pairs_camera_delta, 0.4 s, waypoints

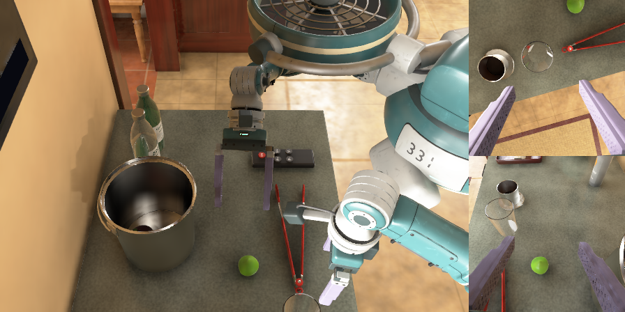R 15 87 894, -5 100 -1, -99 -4 13, 80. L 150 185 758, -6 58 81, 18 -80 58, 80. Camera 946, 0 -65 -76

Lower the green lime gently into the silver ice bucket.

R: position x=+11 y=+77 z=+76 rotation rx=-3.5 ry=-12.4 rz=-8.3 | L: position x=+0 y=+0 z=+0
